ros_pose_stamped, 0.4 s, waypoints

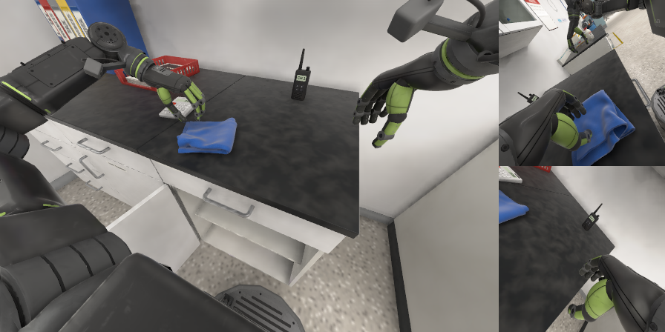R 450 -58 1014, 0 1 -100, 93 38 1, 62, tips 15 8 124, 21 85 126, 4 85 125, -13 86 122, -27 88 109. L 417 372 957, 8 -24 -97, -33 91 -26, 31, tips 15 -24 124, 21 -70 125, 4 -70 125, -13 -71 121, -28 -72 109. Camera 95 36 1195, 64 30 -71, 42 -91 0
right_pose: {position: {x: 0.4504, y: -0.0580, z: 1.0143}, orientation: {x: -0.559, y: -0.829, z: -0.004, w: 0.001}}
right_gripper: {position: 0.0621}
right_thumb: {thumb_x: 0.0146, thumb_y: 0.0080, thumb_z: 0.1241}
right_index: {index_x: 0.0210, index_y: 0.0850, index_z: 0.1256}
right_middle: {middle_x: 0.0038, middle_y: 0.0853, middle_z: 0.1253}
right_ring: {ring_x: -0.0128, ring_y: 0.0863, ring_z: 0.1220}
right_little: {little_x: -0.0274, little_y: 0.0884, little_z: 0.1095}
left_pose: {position: {x: 0.4167, y: 0.3720, z: 0.9569}, orientation: {x: -0.170, y: 0.977, z: -0.128, w: 0.018}}
left_gripper: {position: 0.0308}
left_thumb: {thumb_x: 0.0151, thumb_y: -0.0243, thumb_z: 0.1239}
left_index: {index_x: 0.0209, index_y: -0.0698, index_z: 0.1252}
left_middle: {middle_x: 0.0041, middle_y: -0.0703, middle_z: 0.1249}
left_ring: {ring_x: -0.0128, ring_y: -0.0706, ring_z: 0.1214}
left_little: {little_x: -0.0280, little_y: -0.0724, little_z: 0.1090}

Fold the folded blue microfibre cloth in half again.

right_pose: {position: {x: 0.4502, y: -0.0580, z: 1.0145}, orientation: {x: -0.559, y: -0.829, z: -0.004, w: 0.001}}
right_thumb: {thumb_x: 0.0146, thumb_y: 0.0081, thumb_z: 0.1242}
right_index: {index_x: 0.0210, index_y: 0.0852, index_z: 0.1256}
right_middle: {middle_x: 0.0039, middle_y: 0.0855, middle_z: 0.1253}
right_ring: {ring_x: -0.0127, ring_y: 0.0865, ring_z: 0.1220}
right_little: {little_x: -0.0273, little_y: 0.0885, little_z: 0.1097}
left_pose: {position: {x: 0.4173, y: 0.3745, z: 0.9572}, orientation: {x: -0.171, y: 0.976, z: -0.130, w: 0.020}}
left_gripper: {position: 0.0334}
left_thumb: {thumb_x: 0.0151, thumb_y: -0.0211, thumb_z: 0.1239}
left_index: {index_x: 0.0210, index_y: -0.0724, index_z: 0.1252}
left_middle: {middle_x: 0.0041, middle_y: -0.0728, middle_z: 0.1250}
left_ring: {ring_x: -0.0128, ring_y: -0.0731, ring_z: 0.1214}
left_little: {little_x: -0.0275, little_y: -0.0750, little_z: 0.1090}
